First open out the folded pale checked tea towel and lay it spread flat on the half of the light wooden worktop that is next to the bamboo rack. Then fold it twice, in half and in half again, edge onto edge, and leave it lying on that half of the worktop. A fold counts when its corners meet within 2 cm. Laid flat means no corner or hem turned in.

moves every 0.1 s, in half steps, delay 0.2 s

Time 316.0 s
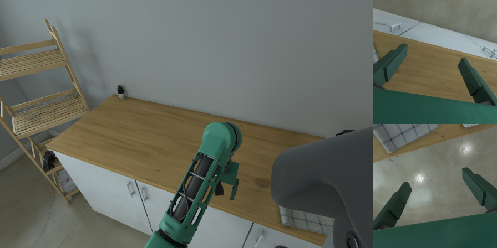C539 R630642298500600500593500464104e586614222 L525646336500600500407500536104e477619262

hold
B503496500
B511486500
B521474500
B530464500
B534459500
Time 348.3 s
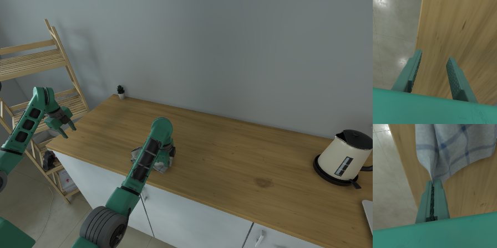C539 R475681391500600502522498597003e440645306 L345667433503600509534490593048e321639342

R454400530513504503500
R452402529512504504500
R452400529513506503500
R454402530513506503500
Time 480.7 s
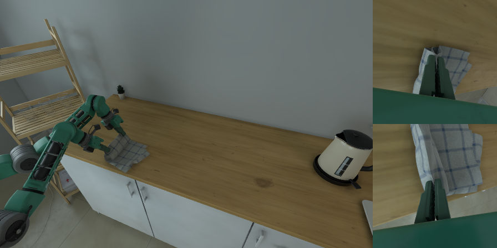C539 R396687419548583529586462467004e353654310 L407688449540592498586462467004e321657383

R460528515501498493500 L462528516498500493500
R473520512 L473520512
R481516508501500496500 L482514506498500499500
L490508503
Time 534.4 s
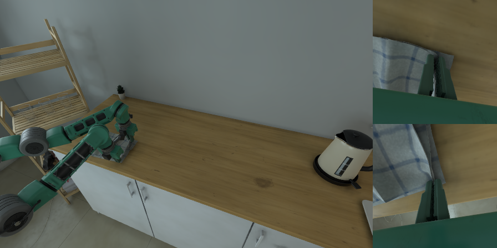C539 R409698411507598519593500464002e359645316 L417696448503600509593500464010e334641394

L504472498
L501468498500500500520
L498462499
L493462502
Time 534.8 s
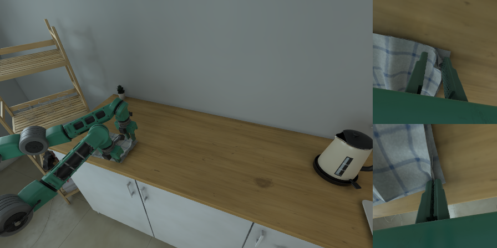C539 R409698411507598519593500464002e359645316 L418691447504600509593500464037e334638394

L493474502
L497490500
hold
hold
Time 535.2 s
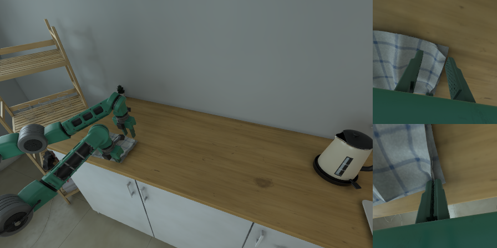C539 R409698411507598519593500464002e359645316 L417684448504599509593500464044e334637395

L483500492499500502496
R500504500e500502500 L465500483497500500487e474520487
R498506499 L447502474494500501500
L435500469493500502478
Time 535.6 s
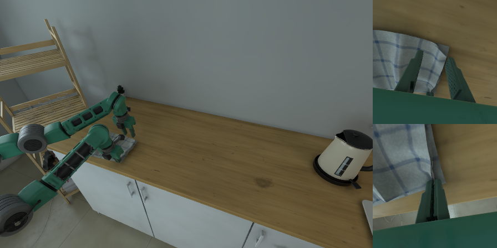C539 R409698411507598519593500464002e359645316 L415684447503600509593500464044e331639393

R498506499 L426500465492500504500
L422500464492500504476
R498506499 L420504460492500504500
R498506499 L424510458493500505489
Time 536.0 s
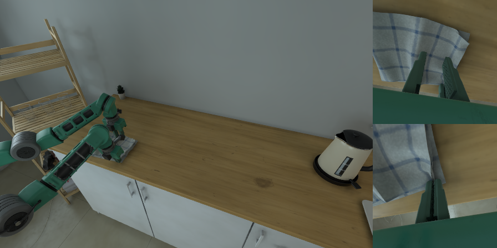C539 R409698411507598519593500464002e359646316 L401684440502600504593499464023e320647389

L430522456495500503500
L435532454496500502492
R498506499 L439538455
L446540458
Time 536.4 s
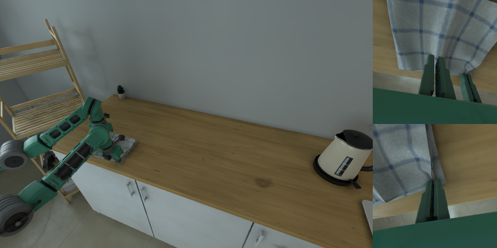C539 R409698411507598519593500464002e359646316 L386687431501600501593499464004e307654381

L462540470
L478538483
L492532494
L497522498
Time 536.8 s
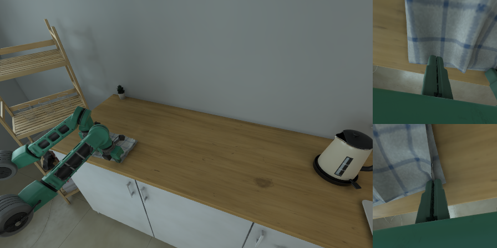C539 R409699411507598519593500464002e359646316 L376695424501600500593499464000e299660375

L494510501
L489502504
L482502506
L478502508
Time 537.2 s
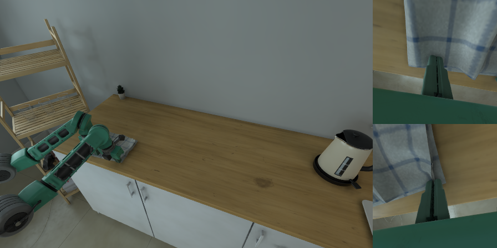C539 R409699411507598519593500464002e359646316 L375699423501600500593500464000e298662375

L475502509
L477502507
L477502507
L475500509
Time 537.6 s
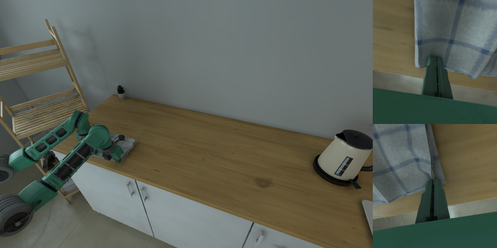C539 R409699411507598519593500464002e359646316 L370699425501600500593499464000e295662374

L473498509
L473498509
L471498511
L471498511
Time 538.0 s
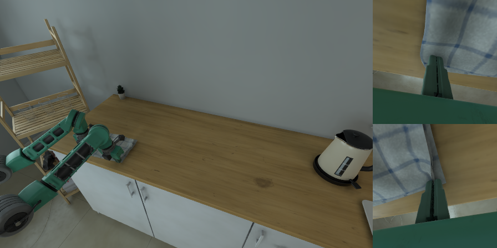C539 R409699411507598519593500464002e359646316 L365698427501600500593500464000e292662373

L473496509
L475492509
L481482508
L486468505
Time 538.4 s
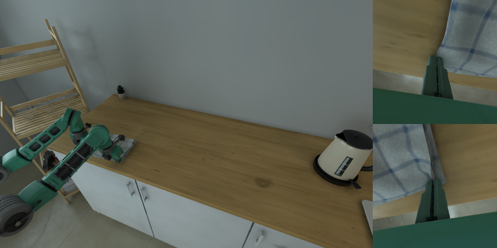C539 R409699411507598519593500464002e359646316 L359698429501600500593499464000e289662372

L493456502
L497456500
L500470500
L500490500
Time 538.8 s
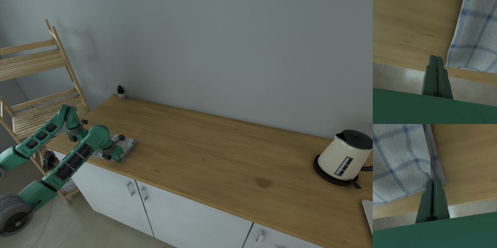C539 R409699411507598519593500464002e359646316 L357692430501600500593500464000e288659372

hold
hold
R498498499 L518494509502500501510
R498492499498500499510 L537486521503500500500
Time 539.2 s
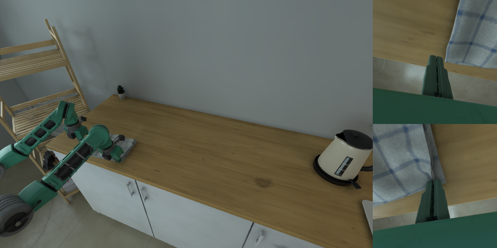C539 R409699411507598519593500464002e359646316 L357688430500600500593500464000e289657373

R500490500500500500508 L558478533
R500488500500500500516 L570474540504500498517
R501488498 L580472544
R503486500500500500526 L585472544505500497512
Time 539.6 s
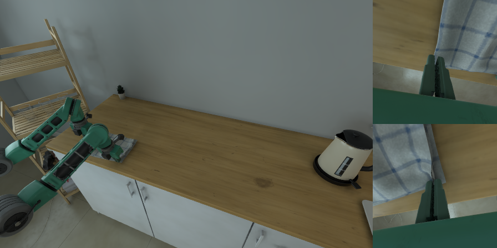C539 R409697411508598519593500464002e359646316 L368684436500600502593500464012e299653380

R503484500 L590480540507500498500
R504478498499500502524 L594490533507500498510e568472536
R507470495 L596500527505500497500e567470532
R512466494500500500515 L598504524505500497509
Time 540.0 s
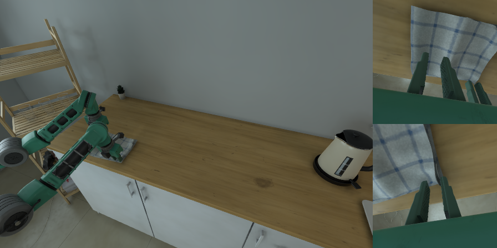C539 R409694411508598519593500464027e359645316 L384680444501600505593501464026e310649387

R525464491 L600508522505500497500
R540464488500500500508 L598508521505500497506
R553472488 L588508518504500495500
R551486489 L573506514504500495500
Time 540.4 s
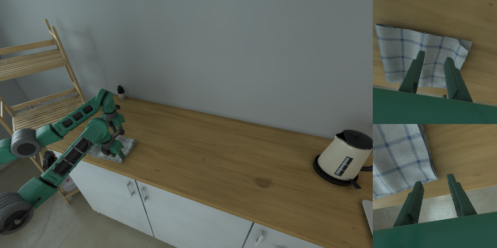C539 R414686409508598519593500464050e362641317 L407681449502600507593501464042e328639395

R540494491 L550506511
R528498494 L533506506
L518504504
L507502501501500498503
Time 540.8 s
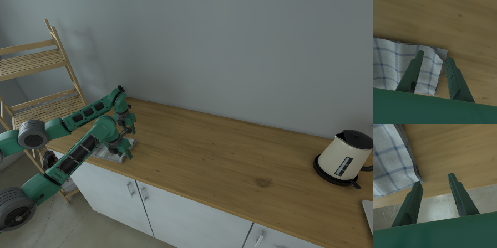C539 R423683407507598519593500464050e367636317 L419682451503600509593500464042e336631397

L500500500501500498503
R500500500 L499500502501500498503
L500500503500500500503
L500502500500500500503
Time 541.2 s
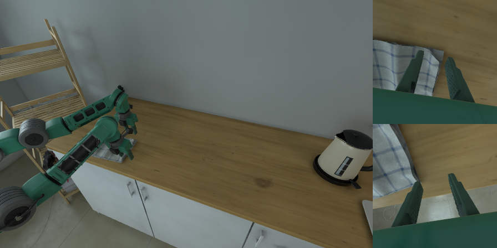C539 R424684407507598519593500464050e367635317 L419682451504599509593500464042e337631397

L500500500
hold
hold
hold
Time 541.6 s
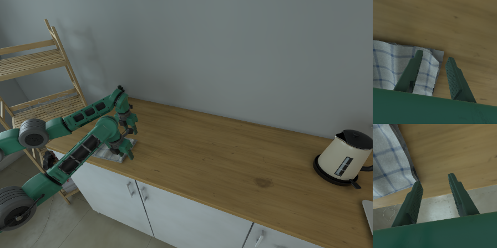C539 R424684407508598519593500464050e367635317 L419683451504599509593500464045e337631397

R500500500500500500492 L496504492499500502490
R502502501500500500479 L492508481499500502474
R502504501 L488514470497500500500
R503506500500500500464 L486518466496500502463
R503508500 L486526463496500502500
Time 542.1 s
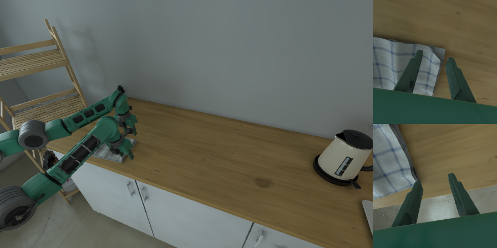C539 R424684407508598519593500464050e367635317 L418684448504600509593500464045e335635395

R503508500500500500464 L489530469496500502463
R503506500 L493538477
R502506501500500500474 L497540488499500502473
R502502501 L499538492500500500500
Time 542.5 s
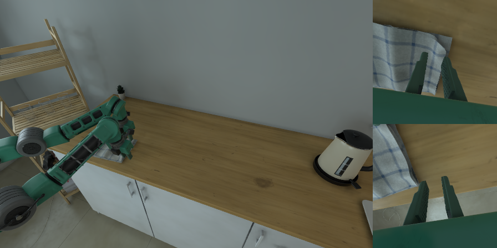C539 R425685407508598519593500464017e368635317 L416690442502600506593500464018e332641392

L499530494
R500500500 L505518504
L513510513
L521502519
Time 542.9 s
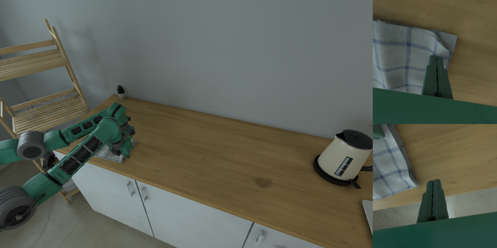C539 R425686407508598519593500464000e368635317 L416697441502600506593500464000e332644392

L522502520
L521502519
L519502518
L516500515
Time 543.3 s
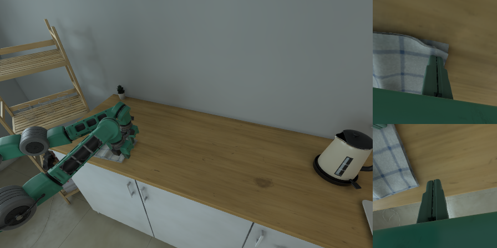C539 R425686407508598519593500464000e368635317 L420698445502600506593500464000e336638395

L513502513
L507506508
L502508501
L500508500
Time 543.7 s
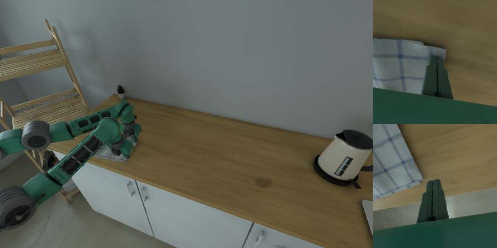C539 R425686407508598519593500464000e368635317 L423698447502600506593500464000e339633396

L498508499
L498508499
hold
hold
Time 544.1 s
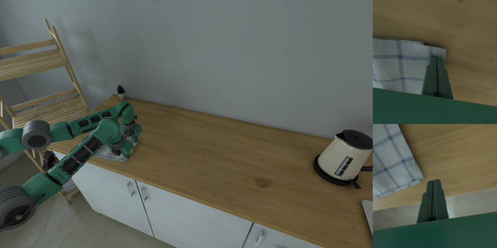C539 R425686407508598519593500464000e368635317 L423698447502600506593500464000e339633397

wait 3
L498502499
L498494499
L496482502
L492466504
R500500500 L486450512
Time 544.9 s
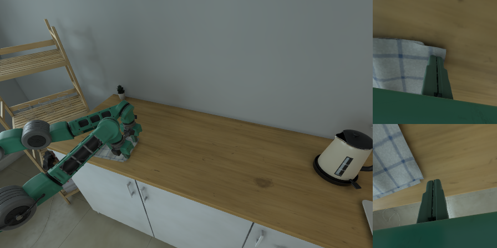C539 R425686407508598519593500464000e368635317 L422697447502600506593500464000e339633397

L482446516
L487464513
hold
hold
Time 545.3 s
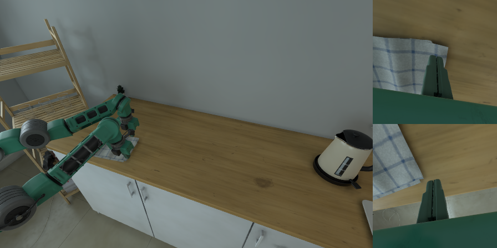C539 R425686407508598519593500464000e368635317 L420687450503600506593500464000e337632398

hold
L502502491499498502510
L504504482499494502521
L507506472499490502500
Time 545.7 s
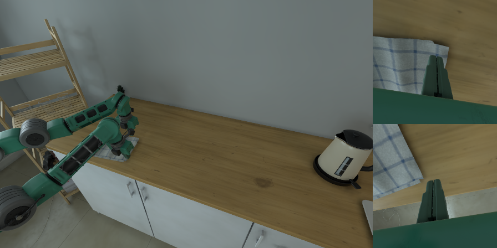C539 R425686407508598519593500464000e368635317 L419687449502600506594500465000e337631397

L507510468498488503536
L510510465498488503500
L510512465498488503524
L505522474496492502500
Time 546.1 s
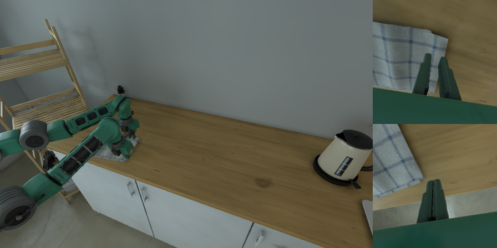C539 R425686407508598519593500464000e368635317 L421689443500600504596502472025e339632395

L502530484496496502500
L501530493499498502500
L501526498
L500522500
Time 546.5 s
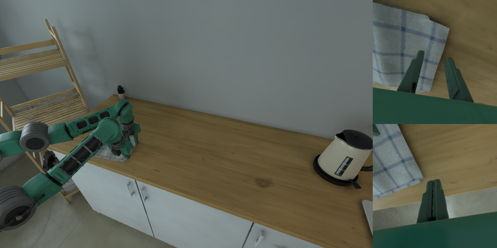C539 R425686407508598519593500464000e368635317 L422694439498600502597503476040e339634394

L500514500
hold
hold
L498506499500500500494
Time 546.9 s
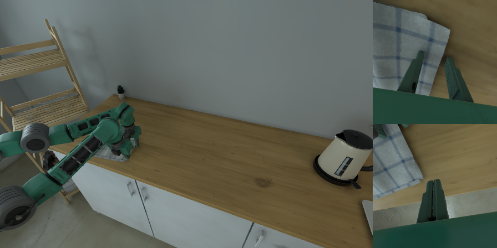C539 R425686407508598519593500464000e368635317 L422697439498600503597503476040e339635394

hold
hold
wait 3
L500504500500500500493
L497504500
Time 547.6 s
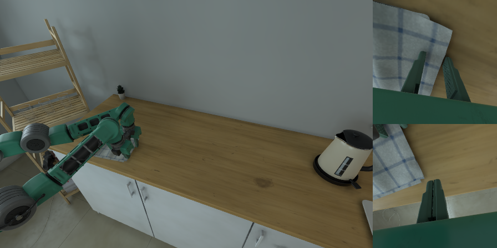C539 R425686407508598519593500464000e368635317 L422697439498600503597503476034e339635394

L494504501500500500490
L492504501
L490504503500500500490
L490504503
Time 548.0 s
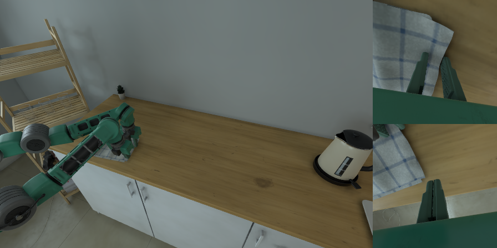C539 R425686407508598519593500464000e368635317 L421698439498600503597503476020e339636393

L490506503500500500492
L492506501500500500493
L490508500500500500494
L486512502
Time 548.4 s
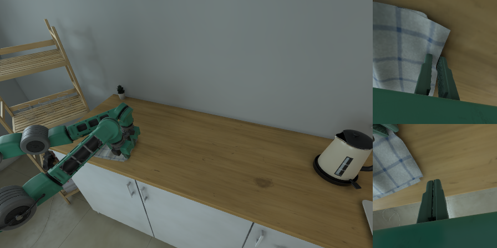C539 R425686407508598519593500464000e368635317 L420698440498600503597502476011e338637393

L485516503
L486516502
hold
L491518498499500502490
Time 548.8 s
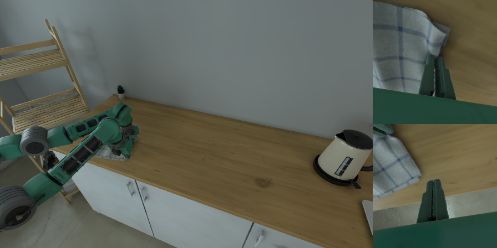C539 R425686407508598519593500464000e368635317 L419697440499600503597502476005e336639393

hold
hold
hold
hold
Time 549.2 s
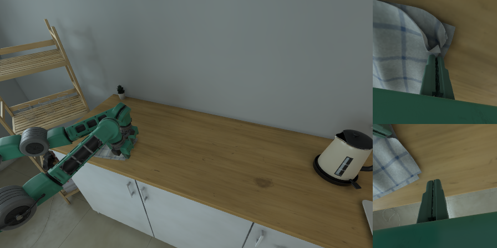C539 R425686407508598519593500464000e368635317 L418698440499600503597502476003e336640393

hold
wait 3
L497502500501500498500
Re500502500 L497490500502500497500e491502495
L496476502504500495500
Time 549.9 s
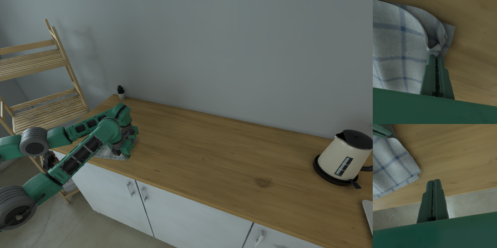C539 R425686407508598519593500464000e368635317 L418698440499600503597502476003e335640393

L496462505505500497500
L493458505
L492460504501500498500
L492468504
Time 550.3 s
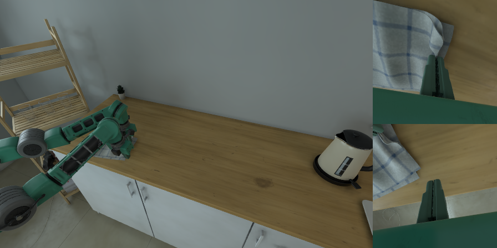C539 R425686407508598519593500464000e368635317 L417691441502600506597500476002e333640392

L492476504
L496486502
hold
hold
